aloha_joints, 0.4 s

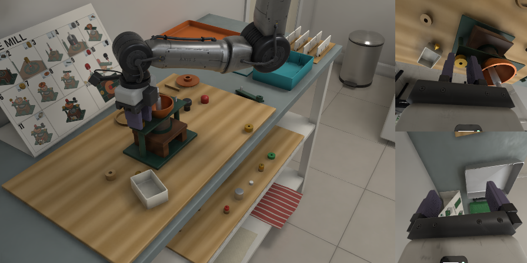R joints 49 24 -36 87 46 -115 35, 583 -213 1226, 0 0 -100, 0 100 0, 94. L joints -10 -3 -38 109 -8 -103 131, 258 2 989, -1 -1 -100, -100 -9 1, 28. Torso joints 633. Base. Camera 829 525 1526, -68 -42 -60, -53 85 0
[-0.182, -0.056, -0.662, 1.906, -0.148, -1.793, 2.280, 0.30, 0.853, 0.413, -0.626, 1.520, 0.809, -2.009, 0.605, 1.00, 0.633, 0.000, 0.000, 0.000]

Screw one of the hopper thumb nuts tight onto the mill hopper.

[-0.216, -0.097, -0.621, 1.902, -0.202, -1.773, 2.434, 0.30, 0.852, 0.413, -0.626, 1.521, 0.808, -2.009, 0.606, 1.00, 0.633, 0.000, 0.000, 0.000]
